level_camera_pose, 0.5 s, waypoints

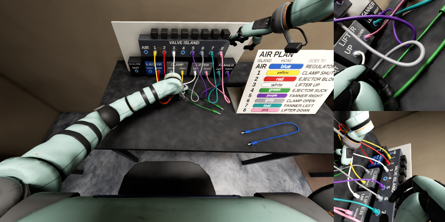R 270 229 423, 15 89 43, -90 -5 43, 14, tips 14 21 90, 14 57 91, 6 37 62. L 91 514 413, 0 100 0, -59 0 -81, 0, tips 15 -30 91, 16 -44 92, 5 -38 53. Base. Head 0 52. Camera 522, 0 85 53, 100 0 0
R568557356515589543410495543014t500500500i500500500m500500500 L523629353500600500441500419000t500500500i500500500m500500500 B500500500 E500500

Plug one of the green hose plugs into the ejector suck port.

L521628351500600499440499420000t502482488i503516488
